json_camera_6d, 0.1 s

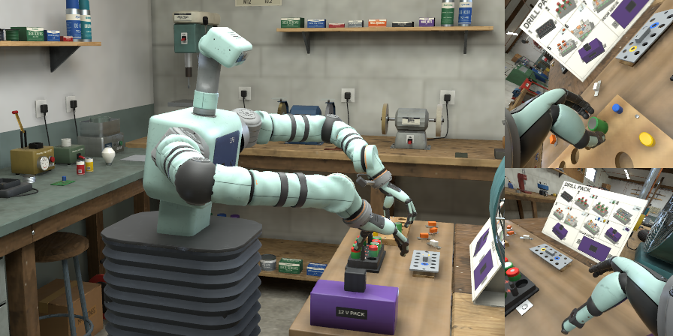R 283 178 1463, 7 76 65, 99 2 -14, 81, tips 13 -10 103, 18 89 104, 3 90 105. L 410 154 1855, 0 98 19, -95 -5 31, 35, tips 12 -15 104, 18 -63 105, 3 -63 105. Base. Camera 542, 0 -98 -18
{"right": {"position": [0.283, 0.178, 1.463], "rotation": [0.123, -0.652, 0.748, 0.990, 0.024, -0.142], "gripper": 0.081, "thumb": [0.013, -0.010, 0.103], "index": [0.018, 0.089, 0.104], "middle": [0.003, 0.090, 0.105]}, "left": {"position": [0.410, 0.154, 1.855], "rotation": [-0.318, 0.177, -0.931, -0.948, -0.055, 0.313], "gripper": 0.035, "thumb": [0.012, -0.015, 0.104], "index": [0.018, -0.063, 0.105], "middle": [0.003, -0.063, 0.105]}, "base": [0.000, 0.000, 0.000]}

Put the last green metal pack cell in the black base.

{"right": {"position": [0.283, 0.178, 1.464], "rotation": [0.123, -0.653, 0.747, 0.990, 0.024, -0.142], "gripper": 0.081, "thumb": [0.013, -0.010, 0.103], "index": [0.018, 0.089, 0.104], "middle": [0.003, 0.090, 0.105]}, "left": {"position": [0.409, 0.158, 1.856], "rotation": [-0.317, 0.177, -0.932, -0.948, -0.054, 0.313], "gripper": 0.035, "thumb": [0.012, -0.015, 0.104], "index": [0.018, -0.064, 0.105], "middle": [0.003, -0.063, 0.105]}, "base": [0.000, 0.000, 0.000]}
